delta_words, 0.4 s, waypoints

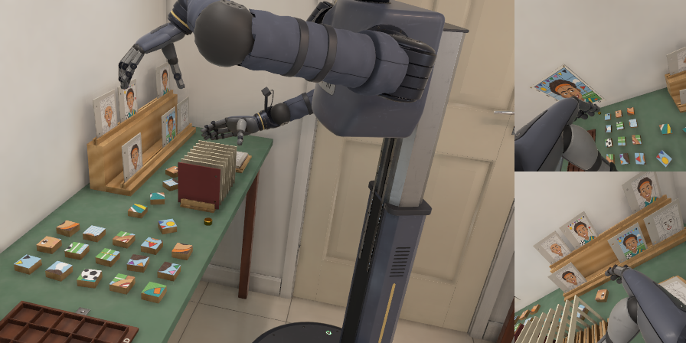R -73 559 1423, -54 39 -74, -79 5 61, 96, tips 15 -29 113, 21 122 114, 4 123 115, -13 123 111, -29 119 91. L -205 288 1035, 0 100 0, 99 0 15, 96, tips 15 12 123, 21 -106 124, 4 -106 125, -13 -107 122, -28 -104 102. Base. Camera 1470, 3 42 91, 100 -8 0

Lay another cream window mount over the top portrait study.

R right 2 up 4 near 18 tipnear 3 ccw 16 tipleft 4i500499500m500500501l500500500 L right 0 B500500500
